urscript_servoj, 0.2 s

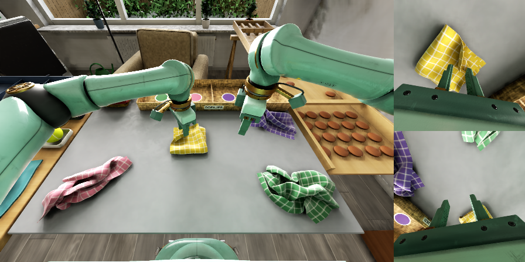R joints 106 39 -81 113 135 -122 47, 489 -148 892, 0 0 -100, -93 36 0, 46. L joints 100 20 -87 94 120 -111 51, 529 50 818, -1 0 -100, 86 51 -1, 28. Torso joints 180. Base. Head 0 52. Camera 217 0 1205, 62 0 -78, 0 -100 0
servoj([1.8426, 0.6761, -1.4123, 1.9649, 2.3518, -2.1220, 0.8231]) # right
rq_move(149) # right
servoj([1.7410, 0.3412, -1.5186, 1.6374, 2.1009, -1.9424, 0.8843]) # left
rq_move(189) # left
set_torso([0.180])
set_base([0.000, 0.000, 0.0000])
set_head([-0.0017, 0.9007])

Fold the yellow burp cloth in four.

servoj([1.7340, 0.3413, -1.5370, 1.6349, 2.0788, -1.9111, 0.9656]) # left
set_base([0.000, 0.000, 0.0001])
set_head([-0.0034, 0.9005])
